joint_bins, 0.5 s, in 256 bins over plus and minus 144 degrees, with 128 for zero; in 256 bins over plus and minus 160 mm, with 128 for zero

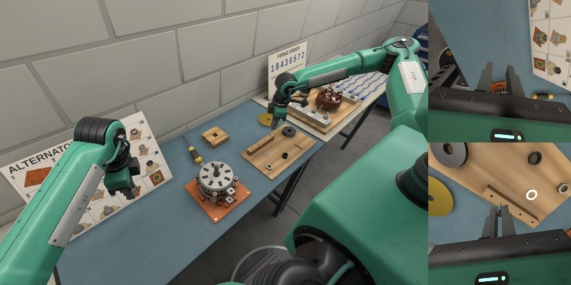R joints 115 51 -122 116 -82 72 9, 518 -259 110, 1 1 -100, -76 65 0, 8. L joints 100 72 -87 116 -82 101 116, 482 384 215, 0 1 -100, 95 -33 0, 24. Torso joints 636. Base. Camera 112 369 700, 57 -41 -71, -58 -82 1

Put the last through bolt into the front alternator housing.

129 116 133 132 131 127 144 0 128 128 128 128 128 128 128 55 128 128 128 128
